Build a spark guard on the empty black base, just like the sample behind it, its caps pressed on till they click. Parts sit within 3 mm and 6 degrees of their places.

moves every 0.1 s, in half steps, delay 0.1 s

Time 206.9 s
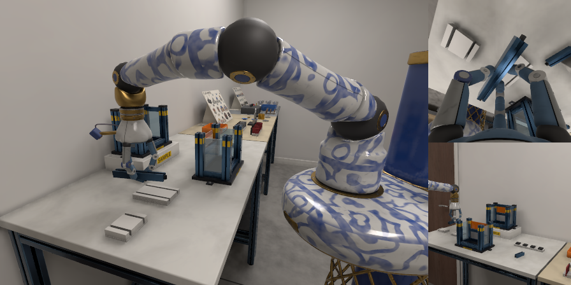C516 R449563392499600500513500599027t500482647i519513647m480512647e514492344

R543438569500456500500
R543438569501456499500
R542438567501456499500
R543438569501456499500
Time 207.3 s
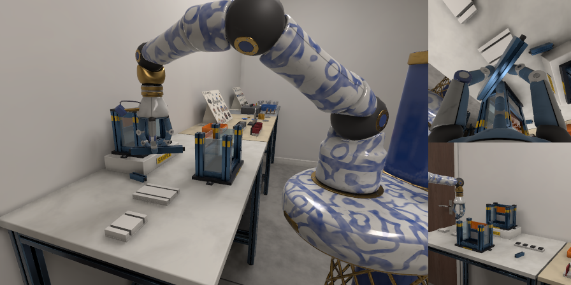C516 R458550407499600500479500598027t500482647i519513647m480512647e517480350

R546442572501456499500e515462538
R547450573500454500500e513466539
R550460576500450500500
R551470581503448500500
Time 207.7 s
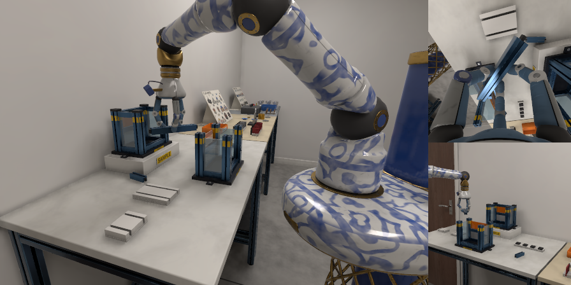C516 R468538423498600499446500584027t500482647i519513647m481512647e521471359

R552474582503446500500
R554474581501446499500
R549478579501450499500
R546486572503454500500e509488549
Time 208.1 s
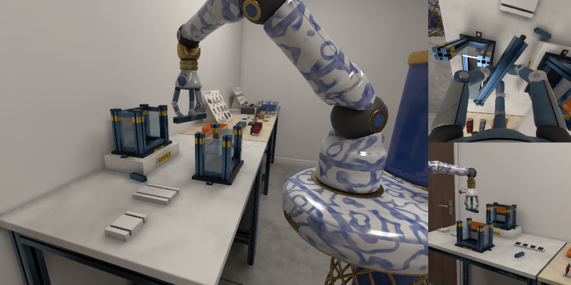C516 R480532441498600500417499556027t500482647i519513647m481512647e525463371

R536508559501462501500
R527530543500472500500
R516542524501484499500
R507544510
